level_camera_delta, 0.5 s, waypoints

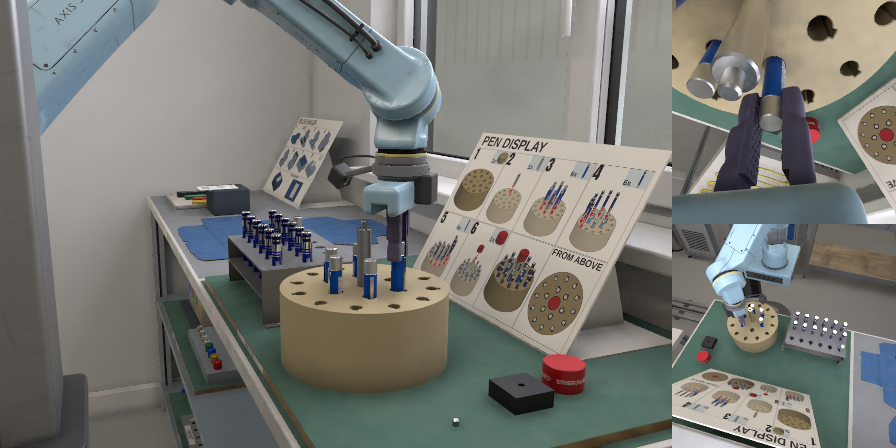R 79 189 777, 0 100 0, 40 0 92, 15. Camera 350, 0 20 98, 100 0 0

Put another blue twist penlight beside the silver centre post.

R500514500501500500496
